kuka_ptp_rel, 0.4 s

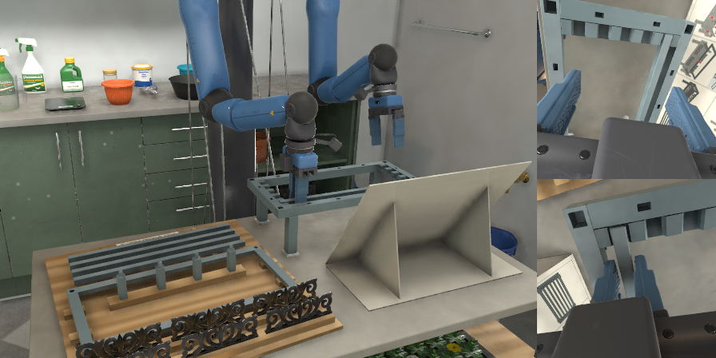R joints -11 8 98 1 -106 110, 475 -139 986, 0 1 -100, -99 17 0, 19. L joints -6 -2 125 1 -108 86, 446 174 1073, 25 -5 -97, 95 -17 26, 94. Torso joints 845. Base. Camera 1412 -826 1492, -78 50 -37, 53 85 2

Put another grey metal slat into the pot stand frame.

R: PTP_REL {A1 1.80, A2 0.05, A3 5.06, A4 -0.04, A5 -4.61, A6 -1.85}
